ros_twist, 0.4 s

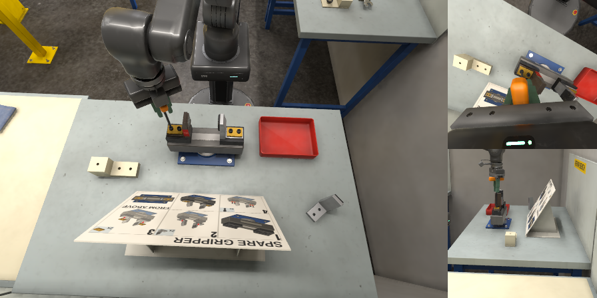R 517 -144 236, 0 0 -100, -48 88 0, 17. Camera 830 10 719, -39 1 -92, -1 100 2

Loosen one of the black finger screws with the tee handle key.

twist: {linear: {x: -0.003, y: -0.001, z: -0.008}, angular: {x: 0.00, y: 0.00, z: 0.00}}
gripper: {position: 0.000}
